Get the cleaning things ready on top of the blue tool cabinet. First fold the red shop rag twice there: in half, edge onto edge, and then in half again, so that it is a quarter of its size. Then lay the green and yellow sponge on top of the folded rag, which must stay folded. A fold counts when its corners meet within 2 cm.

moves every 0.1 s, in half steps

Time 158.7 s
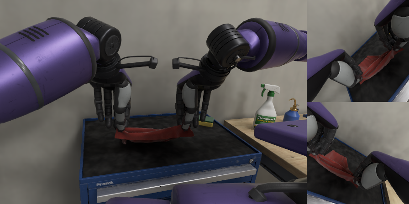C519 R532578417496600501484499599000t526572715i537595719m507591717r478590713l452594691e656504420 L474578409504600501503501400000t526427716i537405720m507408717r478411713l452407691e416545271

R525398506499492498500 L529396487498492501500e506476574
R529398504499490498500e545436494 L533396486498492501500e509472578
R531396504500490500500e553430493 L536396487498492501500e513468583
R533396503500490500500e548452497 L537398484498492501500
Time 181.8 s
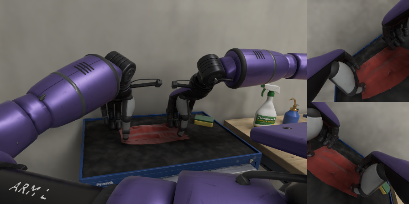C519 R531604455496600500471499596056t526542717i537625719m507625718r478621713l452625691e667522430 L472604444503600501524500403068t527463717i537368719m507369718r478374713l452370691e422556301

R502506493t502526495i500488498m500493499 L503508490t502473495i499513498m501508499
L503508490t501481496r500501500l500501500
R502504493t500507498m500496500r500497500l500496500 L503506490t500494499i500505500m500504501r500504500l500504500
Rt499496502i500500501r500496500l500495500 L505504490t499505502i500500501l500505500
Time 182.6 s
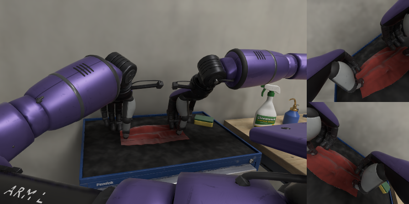C519 R531604455496600500471499596031t527558715i537616718m507616718r478615713l452618691e667521430 L473604442503600502524501403040t527445716i536379718m507379718r478381713l452377691e421556299

Rt500494502i500502501 Lt500505502i500498501
Rl500499500 Lt500505501r500501500l500501500
Rr500499500 Li501500500r500502500l500502500
Rt500497501l500498500
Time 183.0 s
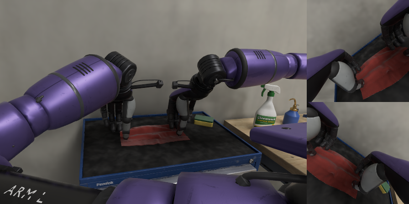C519 R531604455497600500471499596036t527555717i537618719m507616718r478613713l452617691e667521430 L473604442503600501524501403044t527449717i537378719m507379718r478383713l452379691e421556299

hold
hold
Rt500497501
hold
R501506496
R502506495497500499500 L502508495497500499500t500503501i500499500
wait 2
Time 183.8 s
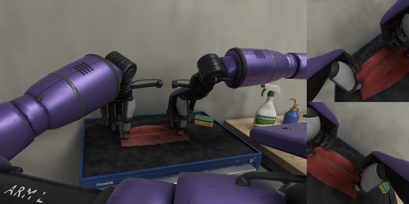C519 R531604454497600499471500596038t527553717i537618719m507616719r478613713l452616691e667521429 L473604441503600501524500403045t527450717i537378719m507379718r478383713l452380691e421556299

R502506493m500500501 L501508496
L500508494497500499500
hold
R500506494497500499500r500499500
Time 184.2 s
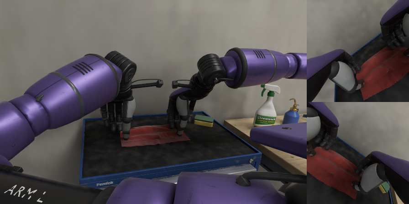C519 R531604454497600499471500596038t527553717i537618719m507616719r478613713l452616691e667521429 L473604441504600500524500403046t527450717i537377719m507379718r478383713l452380691e421556299

L501508496
hold
R502506495
hold
hold
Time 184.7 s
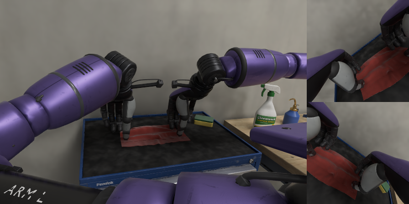C519 R531604454497600499471500596038t527552718i537618719m507616719r478612713l452616691e666521429 L473604441504600501524500403046t527450717i537377719m507379718r478383713l452380691e421556299

Rr500501500 L501508496497500499500i500501500r500499500
Rt500498500i500499500r500502500l500501500 L501506496496500499500t500503500i500502500m500501501r500498500l500498500
R501504496496500499500t500497500i500498500m500499500r500503500l500503500 L501504497t500505500i500503500r500497500l500497500
R501502497t500497500i500497500r500503500 Lr500497500l500497500
Rt500497500 L501504497497500497500i500502500
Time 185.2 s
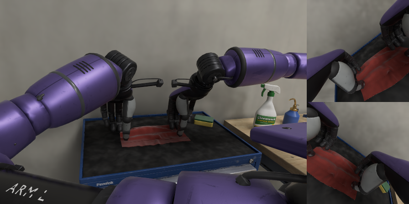C519 R531604454498600497471502596039t526550718i537616719m507615718r478615713l452619691e666521429 L473604441503600499524499403048t526455717i537380719m507381719r478380713l452377691e422556300

Rt500499500m500500501 Lm499500501
L501504497497500499500m499499501
Li499501500
Rt500499500i500501500m500502501r500501500l500502500 Lt500502500i499499500m500497501r500498500l500498500
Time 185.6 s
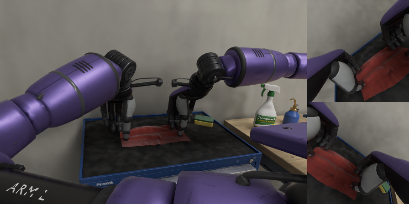C519 R531604454498600497471502596039t526549718i537615719m507614719r478616713l452619691e666521429 L473603441504600499523498403048t526455717i537381719m507382718r478380713l452377691e422556301

R501504496t500493500i500507500m500509501r500507500l500508500 L502504495t500510500i499489500m500487501r500490500l500490500
R502504493m500511501l500507500 L502504493t500511500i500486500m500483501r500489500l500489500
R504502492m500511501 L502504493i500486501m500483502r500492500
R504502492i500503501m500509502 L502504493i501492500m500488501
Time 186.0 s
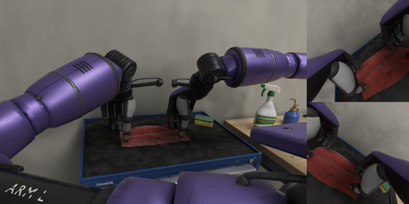C519 R531603453497600497471502596053t526542718i537621719m507622719r478622713l452626691e666521429 L473603440504600499523498403071t526466717i536368719m507369718r478369713l452366691e422556300

R504504492i500501500 L504504492m500492501
R503504490 L504506492m500495501
Rm500502501 L502506493i500502500m500497502
L503504490i500505500m500499502
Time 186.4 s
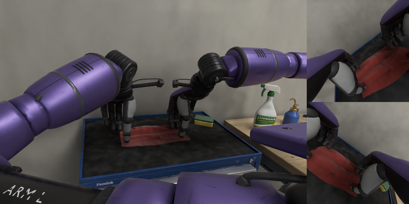C519 R532603452497600498471501596056t526542718i537622719m507626719r478623713l452626691e667521429 L473603439504600499524498403076t526467717i537364719m507364719r478369713l452365691e421556299

Rt500502500m500501500r500497500l500497500 Lm500501502
Rt500505499i500499500m500499500 L502506493m500503501
Rt501508499i500497500m500498500 L502508495m500504501
Rt501508499m500497500 Lm500504500
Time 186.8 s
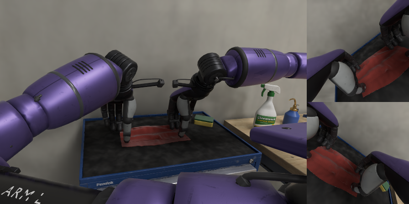C519 R532603452497600498471502596051t526546717i537621719m507625719r478620713l452623691e667521429 L474603438503600500524499403073t526467717i537369719m507365720r478369713l452365691e421556298

Ri500497500r500499500l500499500 Lm500504500
Rt499493501i500502500m500498500r500503500l500503500 Lm500504500
Rt499491501m500498501 Lm500503501
L501506496
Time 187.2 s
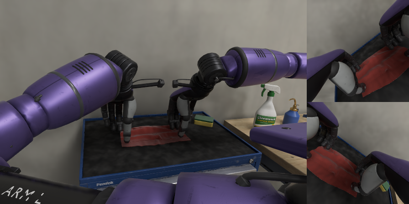C519 R532604452498600497471502596051t526545717i537621719m507622719r478622713l452625691e667521429 L474603438504600499523499403071t526467717i537369719m507370719r478369713l452365691e421556298

Lm500501501
hold
hold
R501492496 L501494496
R501476497m499501501 L501480496m500499500e507494525
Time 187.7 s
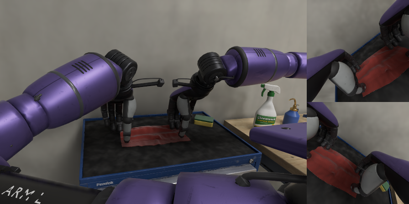C519 R532603452498600497471502596053t526542718i537622719m507622720r478623713l452626691e667521429 L474603438504600499523498403071t526467717i537369719m507370720r478369713l452365691e421556298

R505460502500500500500e498504501 L497462497499500498500m500499500e507488525
R510450509 L493446498502500499500e506488523
R510456511503500501500m500500499 L493452498503500501500e506492523
R510466511 L492466501
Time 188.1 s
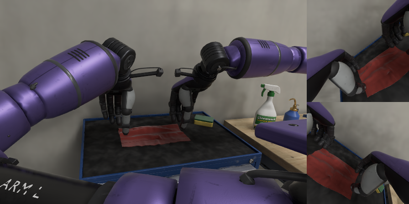C519 R533593454497600499471501596054t526542718i537622719m506622719r478623713l452626691e668517429 L472593438504600500523499403071t526467717i537369719m507370720r478368713l452365691e421552299

R508480505 L494482500
hold
hold
hold
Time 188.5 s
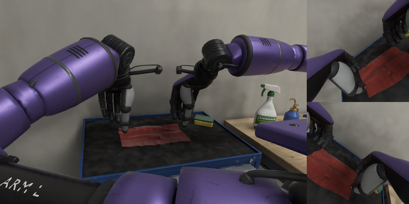C519 R534592455497600498471501596054t526542718i537622719m506622719r478623713l452626691e670516430 L472592438504600500523499403071t526467717i537369719m507370720r478368713l452365691e421551299

hold
hold
R538486499500496500500 L509498507t500494500i500506500m500508499r500507500l500507500
R573472501500490500500 L519498518t500489500i500511500m500513499r500512500l500513500
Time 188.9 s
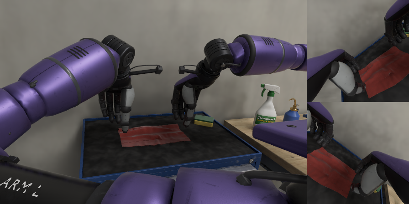C519 R538590455498600499469500595054t526542718i537622719m506622719r478623713l452626691e672515430 L472592440504600500524499403064t526464717i537372719m507374719r478372713l452369691e421551300

R594462506501488502500 L532498529t500489500i500511500r500512500
R591464505498488501500 L540498534t500492500i500504500m500505500r500505500l500505500
R573470501497488499500 L538504535498500501500t500498500i500504500m500502500r500503500l500502500
R558478500496490495500 L540506532t500498500r500501500
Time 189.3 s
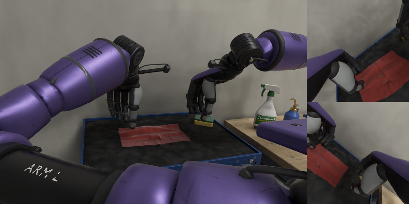C519 R555584456495600501461497592054t526542718i537622719m506622719r478623713l452626691e694512435 L480593447504600497523496403046t527455717i537381719m507383719r478381713l452378691e425552310

R543486501496494495500 L544506528t500499500i500502500
R532488499 L546508526t500492498i500504499m500503499e528510558
R516492498497498497500 L545516518503500501500t500499500i500501500m500500501e525510551
L543522512500500500500t500494499i500503500m500501500e522514543
